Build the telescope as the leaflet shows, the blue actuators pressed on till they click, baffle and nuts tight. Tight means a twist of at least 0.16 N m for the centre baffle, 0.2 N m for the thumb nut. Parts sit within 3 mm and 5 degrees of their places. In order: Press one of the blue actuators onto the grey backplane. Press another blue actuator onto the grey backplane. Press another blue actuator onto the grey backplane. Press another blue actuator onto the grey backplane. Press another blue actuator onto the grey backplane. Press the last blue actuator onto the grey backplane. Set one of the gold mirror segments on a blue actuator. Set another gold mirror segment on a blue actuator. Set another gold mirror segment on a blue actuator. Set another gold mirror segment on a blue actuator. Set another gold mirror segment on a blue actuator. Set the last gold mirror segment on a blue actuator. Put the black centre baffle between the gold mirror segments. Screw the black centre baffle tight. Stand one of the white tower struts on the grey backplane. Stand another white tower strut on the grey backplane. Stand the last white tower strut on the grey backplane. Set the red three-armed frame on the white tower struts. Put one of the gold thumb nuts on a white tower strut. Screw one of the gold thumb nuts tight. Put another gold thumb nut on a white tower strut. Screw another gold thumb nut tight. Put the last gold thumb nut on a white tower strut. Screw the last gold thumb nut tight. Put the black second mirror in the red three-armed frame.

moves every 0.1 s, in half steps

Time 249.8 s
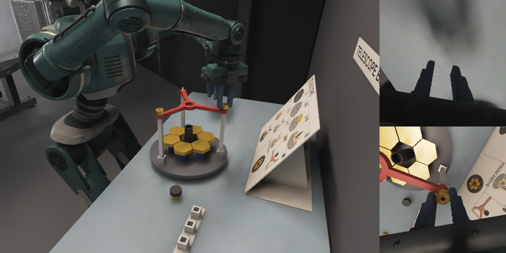C529 R529588439499600500596501528022e470512395 L529619525500600500565500424028e497551591

R500498500500616496500
R500498500500606496511e490470526
R500498500501566498500
R501498498501526498500
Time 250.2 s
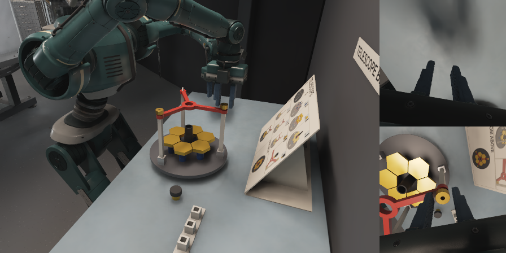C529 R529587439499600500591501457033e469507400 L529619525500600500565500424028e497551591

R501500498
R500500500498492499500
R499500502497454501500
R499502502499412502500
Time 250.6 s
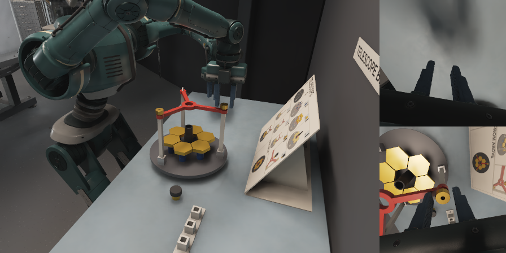C529 R529587439500600499597500478033e469507399 L529619525500600500565500424028e497551591

R501502498499392502500
R501500498499388502500
R500500500499386502500
R500500500499388502500
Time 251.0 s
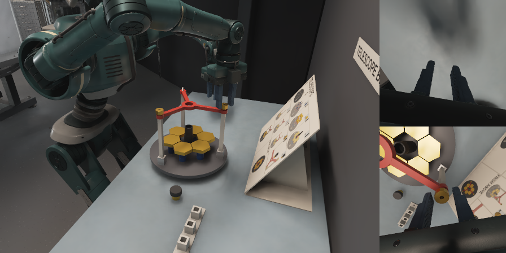C529 R529587439500600500589500547033e471513394 L529619525500600500565500424028e497551591

R500502500499386502500
R500502500499386502500
R500502500498386504500e504518491
R500500500497388503500
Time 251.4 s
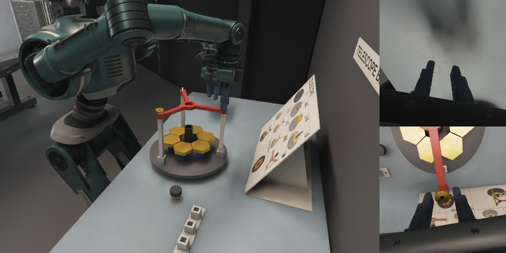C529 R529587439499600500516500599033e472518391 L529619525500600500565500424028e497551591

R500500500497388501500
R498500499499386502500
R500500500501386503500
R500500500499386502500
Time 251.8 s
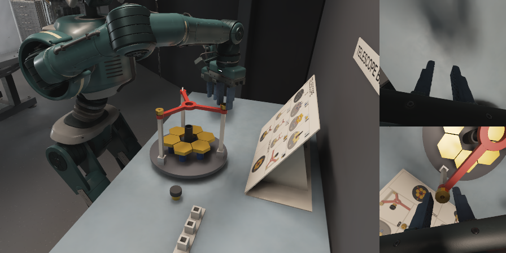C529 R529587439500600500438500579033e473523388 L529619525500600500565500424028e497551591

R500502500499386502500
R500502500498386504500
R500500500498386504500
R500500500499388502500e503510497
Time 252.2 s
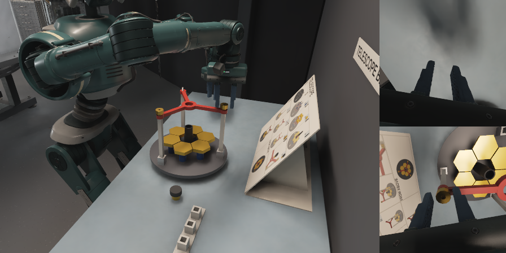C529 R529587439500600500400500508033e474527387 L529619525500600500565500424028e497551591

R500500500499388502500
R500500500499388502500
R500502500498386504500
R500500500499386502500
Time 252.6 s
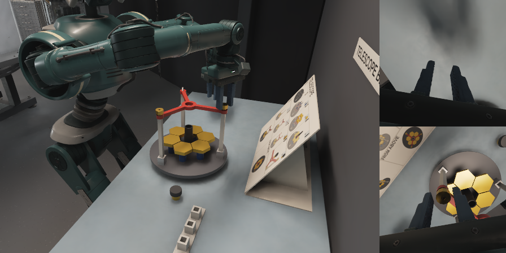C529 R529587439500600500426500433033e475530386 L529619525500600500565500424028e497551591

R499500502499386502500
R499500502499386502500
R500502500498386504500
R501500498498386504500e502506501
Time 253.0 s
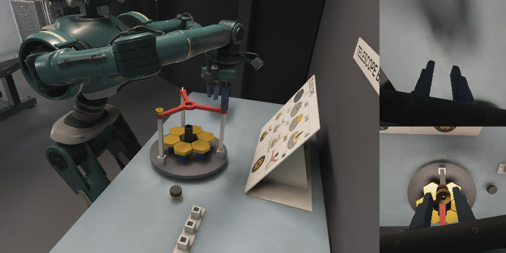C529 R529587439500600500489500401033e476534385 L529619525500600500565500424028e497551591

R500500500499386502500
R500500500499394502500
R500500500499434502500
R500500500500474500500
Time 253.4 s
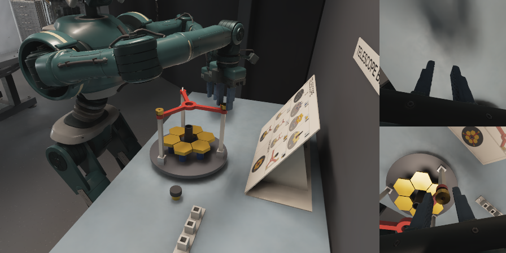C529 R529587439499600500555500417033e476535385 L529619525500600500565500424028e497551591

hold
R500500500498500499467
hold
hold
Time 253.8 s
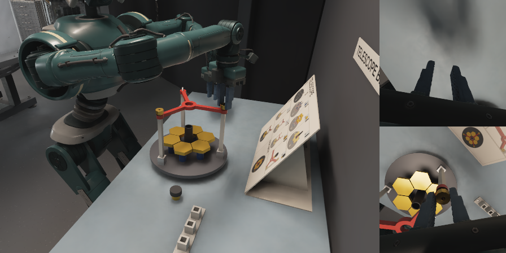C529 R529587439500600499557500418023e476535385 L529619525500600500565500424028e497551591

hold
hold
hold
R500500500501546498500
R500500500501592498500
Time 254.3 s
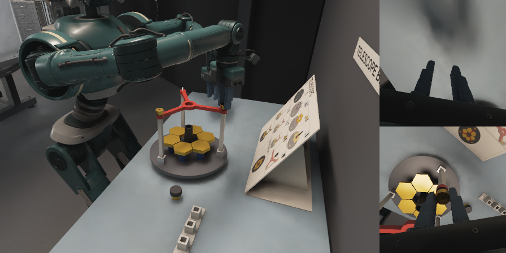C529 R529587439500600500538500408023e476535385 L529619525500600500565500424028e497551591

R500500500502612496500
R500500500502614496500e496484500
R500500500502612496500
R500500500501614498500
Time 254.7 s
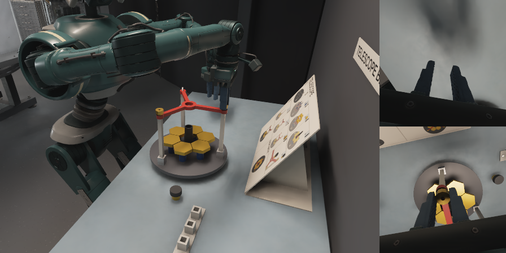C529 R528587439500600499459500409023e475532385 L529619525500600500565500424028e497551591

R500500500501614498500
R500500500502614496500e495482502
R500500500502612496500
R502500501502614496500
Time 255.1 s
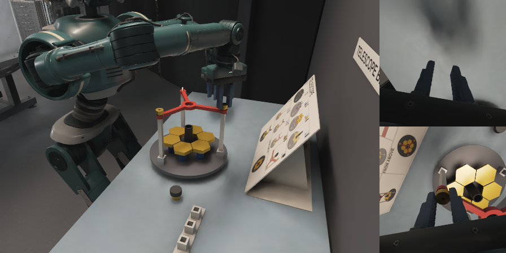C529 R528588439499600500409499459023e475529386 L529619525500600500565500424028e497551591

R502500501502612496500
R502498501502612496500e494478504
R502498501500614496500
R502498501500612496500
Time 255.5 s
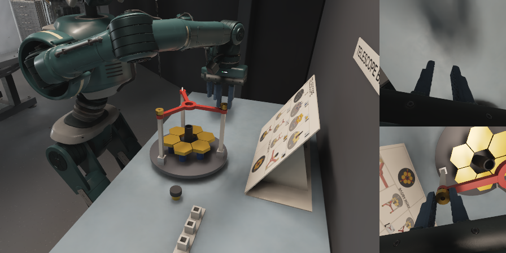C529 R528588439499600500412499548023e474526387 L529619525500600500565500424028e497551591

R501498498500612496500
R501498498500614496500
R501498498500614496500e491474509
R501498498500612496500
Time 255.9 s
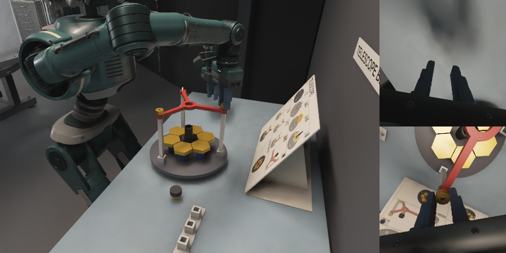C529 R528588439499600501476499597023e473522388 L529619525500600500565500424028e497551591

R501498498500614496500
R502498501499612497500
R502498501499614497500e495472520
R500498500501614498500
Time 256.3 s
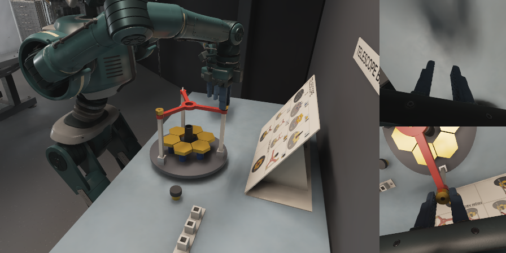C529 R529588439500600500545500589023e472517391 L529619525500600500565500424028e497551591

R500498500501614498500
R500498500501612498500
R500498500502612496500
R500498500502612496500e489470524
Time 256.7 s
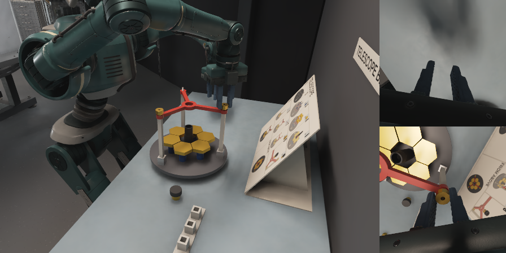C529 R528588439500600500599500517023e470513394 L529619525500600500565500424028e497551591

R500498500501612498500
R502496501499606497510
R500496500499570497500
hold
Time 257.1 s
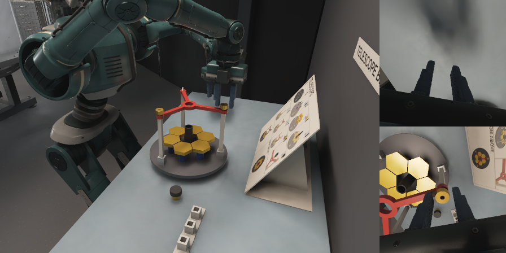C529 R528587439500600500591500458033e469507400 L529619525500600500565500424028e497551591

hold
R501502498500492500500
R500502500500454500500
R500502500499412502500
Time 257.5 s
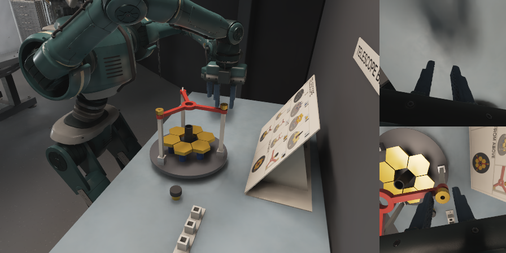C529 R528588439500600500598500478033e469508398 L529619525500600500565500424028e497551591

R500502500499392502500
R500500500499388502500
R500500500499388502500
R500500500499388502500
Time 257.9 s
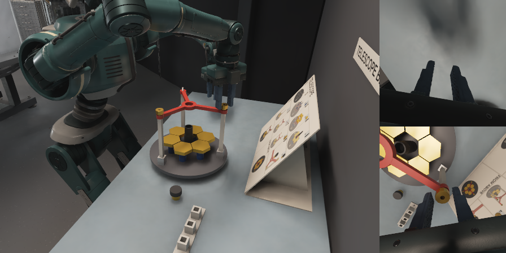C529 R528588439500600500583500556033e471514393 L529619525500600500565500424028e497551591

R500500500498386504500
R500500500497386501500
R502502501499386502500
R500502500499386502500e505518489
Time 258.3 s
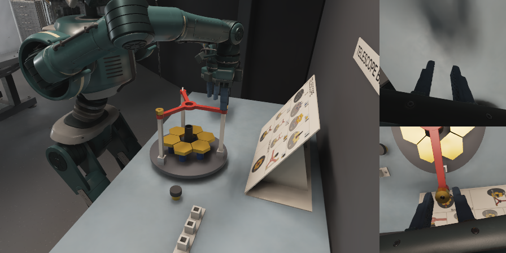C529 R529588439500600500515500599033e472519390 L529619525500600500565500424028e497551591

R500500500499386502500
R499500502499386502500
R500500500499388502500
R500500500498386504500
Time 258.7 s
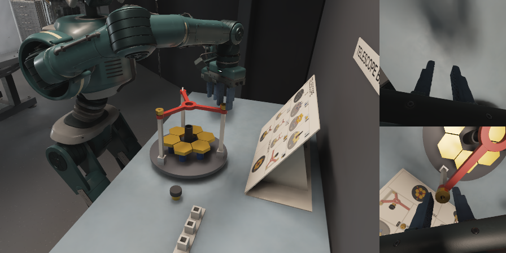C529 R529587439500600500438500578033e473523388 L529619525500600500565500424028e497551591

R500500500498386504500
R500502500499386502500
R500502500499388502500e503512495
R500500500499388502500
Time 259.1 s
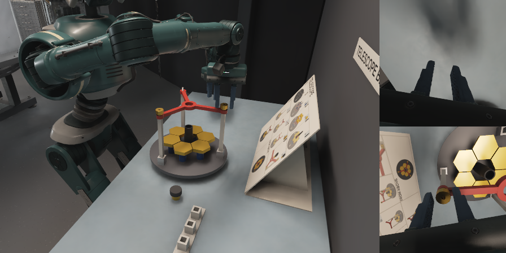C529 R529588439500600500400500508033e474527386 L529619525500600500565500424028e497551591

R499500502499386502500
R500500500499386502500
R500500500498386504500
R500500500498384504500
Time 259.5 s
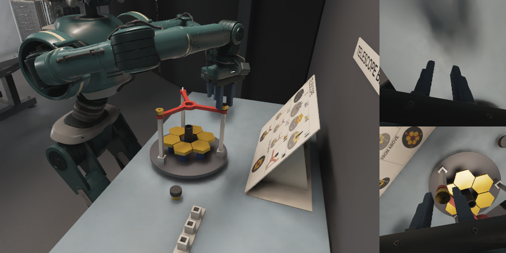C529 R528588439500600500420500440033e475531385 L529619525500600500565500424028e497551591

R500500500499386502500
R500502500499386502500
R500500500499388502500e502506501
R500500500499386502500
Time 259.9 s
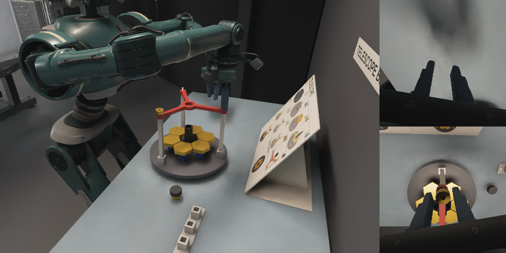C529 R528588439500600500500500400033e475534385 L529619525500600500565500424028e497551591

R500500500499386502500
R500500500498394504500
R500500500497432501500
R502500501498474499500
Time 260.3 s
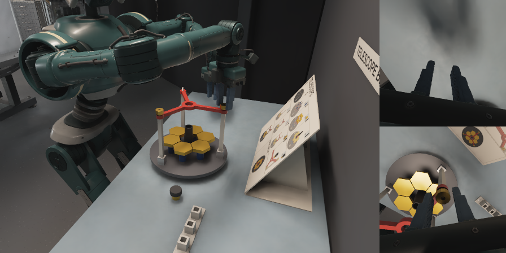C529 R528587439500600500556500417033e476536385 L529619525500600500565500424028e497551591

R500500500500496500500
R500500500500500500467
hold
hold
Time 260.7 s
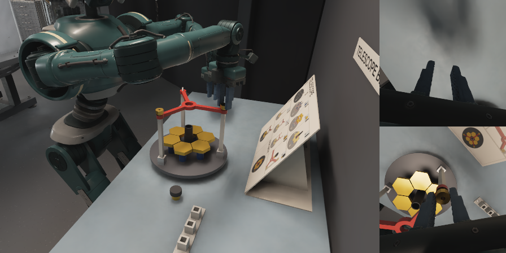C529 R529587439500600500557500418024e476536385 L529619525500600500565500424028e497551591

hold
hold
hold
R500500500500546500500
R500500500501592498500
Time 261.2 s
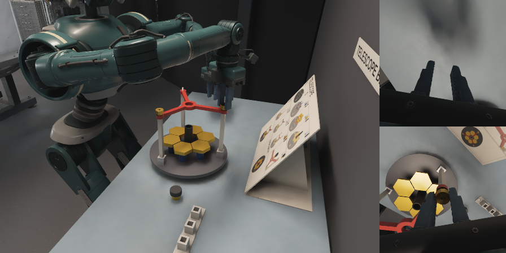C529 R529587439500600500555500416023e476536385 L529619525500600500565500424028e497551591

R500500500502610496500e497484501
R500500500502612496500
R500500500502614496500
R500500500502614496500
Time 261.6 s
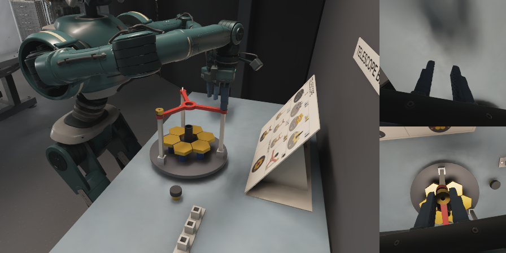C529 R528588439500600500468500405023e475533385 L529619525500600500565500424028e497551591

R500500500502612496500e497484503
R500500500502612496500
R500500500502614496500
R502500501502614496500
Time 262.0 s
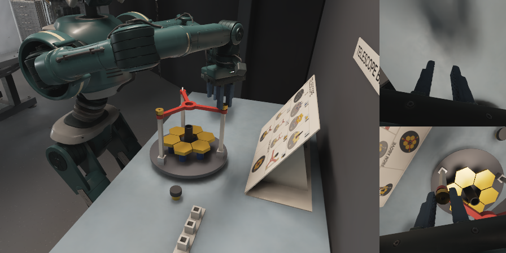C529 R528588439500600499409500459023e475530386 L529619525500600500565500424028e497551591

R502500501502612496500e496482505
R502500501502614496500
R502500501502614496500
R502500501502614496500e493478506
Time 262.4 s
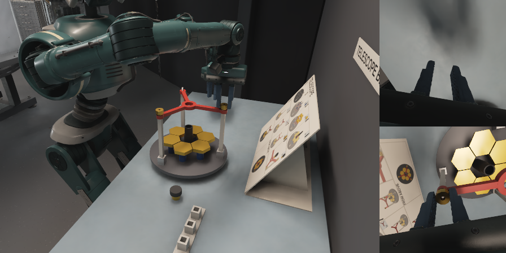C529 R528588439499600500408499538023e474527387 L529619525500600500565500424028e497551591

R503500499500612496500
R503500499500614496500
R503500499500616496500
R501500498500612496500
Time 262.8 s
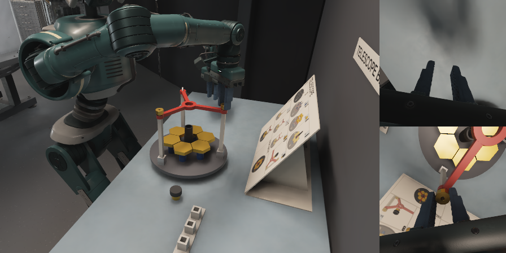C529 R528588439499600501465499594023e473523388 L529619525500600500565500424028e497551591

R501500498500614496500
R501498498499614497500e493472515
R500498500499614497500
R500498500499614497500
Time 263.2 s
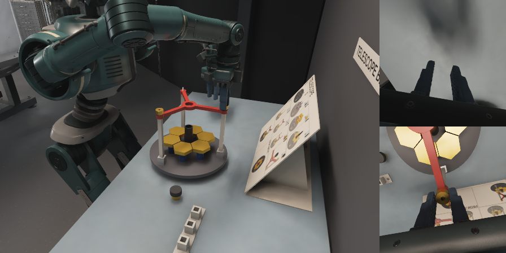C529 R528588439500600500545500589023e472518391 L529619525500600500565500424028e497551591

R500498500499614497500
R501498498501614498500
R500498500501612498500e492470523
R500498500502614496500
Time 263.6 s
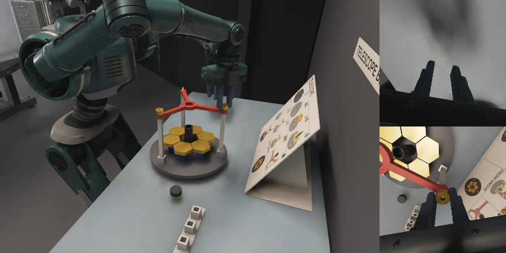C529 R528588439499600500596501528023e471513394 L529619525500600500565500424028e497551591

R502498501500614496500
R502498501502606496510
R503498499501568498500
R501498498501526498500
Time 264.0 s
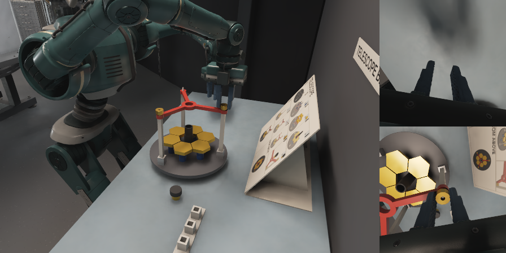C529 R528588439499600500592501460023e469509398 L529619525500600500565500424028e497551591

hold
hold
hold
hold
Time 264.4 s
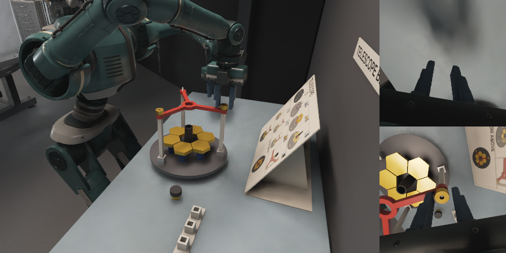C529 R529588439500600500591501458031e469508398 L529619525500600500565500424028e497551591

hold
R500500500498492499500
R499500502497456501500
R499500502499416502500
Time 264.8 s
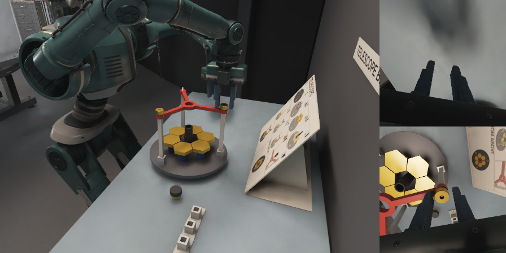C529 R528588439500600500595500470033e469509398 L529619525500600500565500424028e497551591

R500502500499394502500
R501502498499388502500
R500502500498390504500
R500500500498388504500
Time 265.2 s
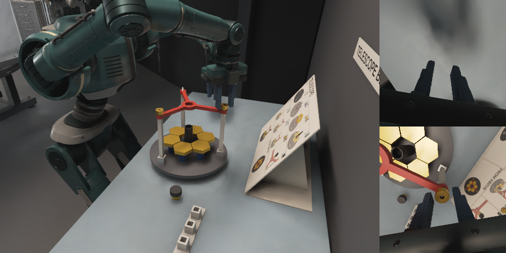C529 R528588439500600500589500546033e471514393 L529619525500600500565500424028e497551591

R500500500499388502500
R500500500499388502500
R500502500499388502500e505518489
R500502500499388502500
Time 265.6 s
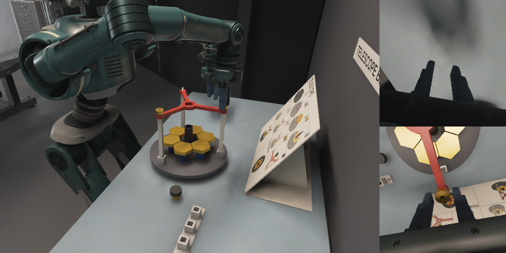C529 R529588439500600500528500596033e472519390 L529619525500600500565500424028e497551591

R500500500499390502500
R500500500499388502500
R500500500499388502500
R500502500499390502500
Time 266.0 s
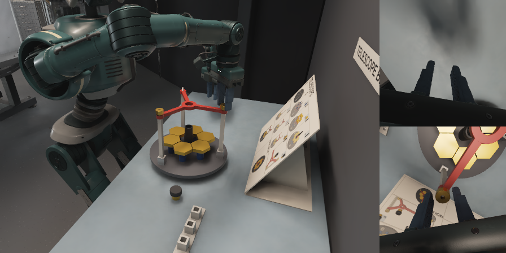C529 R529588439500600500450500587033e473524388 L529619525500600500565500424028e497551591

R500502500499390502500
R500500500499388502500
R500500500499390502500e502510496
R500500500499390502500
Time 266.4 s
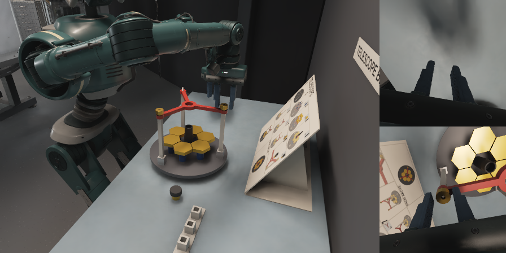C529 R528588439500600500403500524033e474528386 L529619525500600500565500424028e497551591

R500500500497390501500
R500500500497388503500
R500500500498388504500
R499502502498388504500
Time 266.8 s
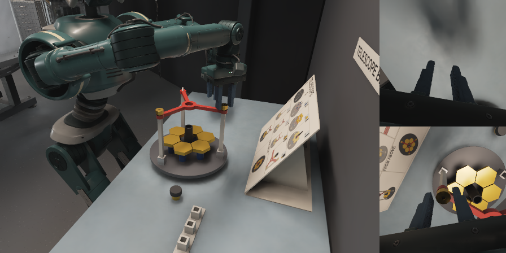C529 R529588439500600500415500447033e475531385 L529619525500600500565500424028e497551591

R500500500499388502500
R500500500499388502500
R500500500498390504500
R500502500498398504500e502506501
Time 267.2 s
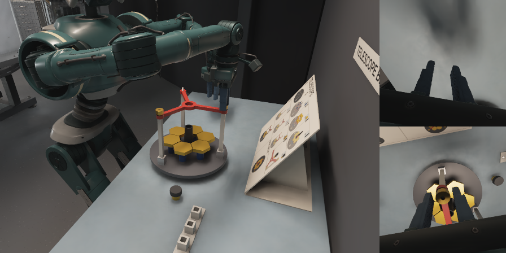C529 R528588439500600500480500402033e476534385 L529619525500600500565500424028e497551591

R500500500499434502500
R500500500500474500500
hold
R500500500500500500467
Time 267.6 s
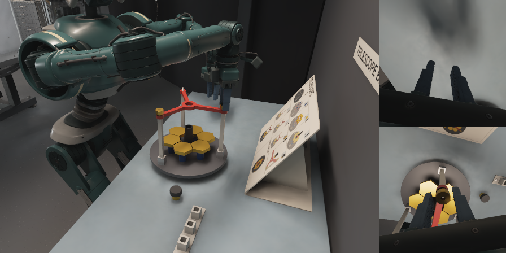C529 R528588439500600500509500400033e476534385 L529619525500600500565500424028e497551591

hold
hold
hold
hold
hold
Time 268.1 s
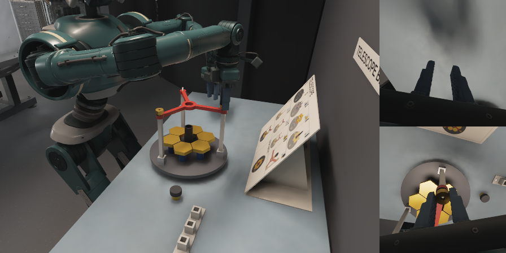C529 R528588439500600500509500400023e476534385 L529619525500600500565500424028e497551591

R500500500501546498500
R500500500501590498500
R500500500501610498500
R500500500501614498500
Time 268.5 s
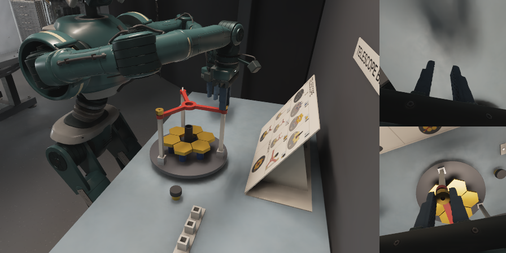C529 R528588439499600500450499414023e475533385 L529619525500600500565500424028e497551591

R500500500502614496500e497482503
R502500501502612496500
R502500501502612496500
R502500501502612496500
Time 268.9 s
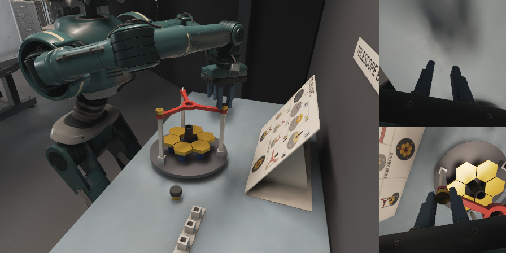C529 R528588439499600500402499478023e475530386 L529619525500600500565500424028e497551591

R502500501500612496500e496482505
R502500501500612496500
R502500501502614496500
R503500499502612496500e495478506
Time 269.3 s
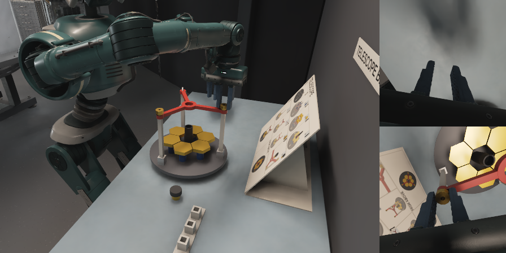C529 R528588439499600500417499556023e474527387 L529619525500600500565500424028e497551591

R503500499500614496500
R503500499500614496500
R502500501500612496500
R502500501500612496500
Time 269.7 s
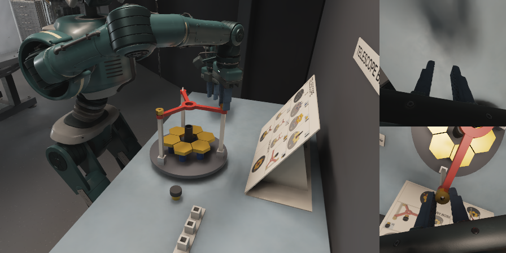C529 R529588439499600501484499599023e473523388 L529619525500600500565500424028e497551591

R501500498499614497500e494474513
R498500499499614497500
R500500500499614497500
R500500500501616498500
